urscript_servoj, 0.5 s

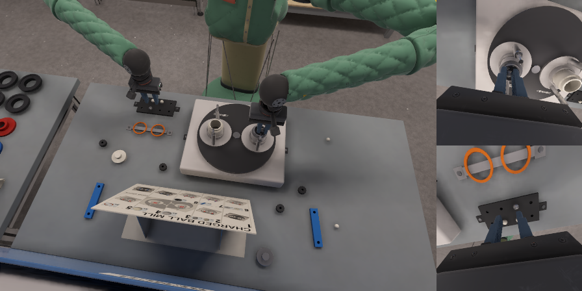R joints 97 59 -103 127 -92 81 -120, 606 -239 71, 0 0 -100, 14 -99 0, 30. L joints 114 52 -115 120 100 -78 72, 664 223 154, 0 0 -100, 14 -99 0, 12. Torso joints 578. Base. Camera 1129 196 903, -43 -12 -89, -28 96 0
servoj([1.6901, 1.0216, -1.8058, 2.2221, -1.6065, 1.4210, -2.0874]) # right
rq_move(184) # right
servoj([1.9958, 0.9047, -2.0038, 2.0945, 1.7421, -1.3606, 1.2592]) # left
rq_move(226) # left
set_torso([0.578])
set_base([0.000, 0.000, 0.0000])

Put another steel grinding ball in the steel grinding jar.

servoj([1.6350, 1.0488, -1.8061, 2.2018, -1.6582, 1.4025, -2.1260]) # right
servoj([1.9849, 0.9038, -2.0094, 2.0944, 1.7295, -1.3497, 1.2613]) # left
rq_move(255) # left
set_torso([0.587])
set_base([0.000, 0.000, -0.0004])
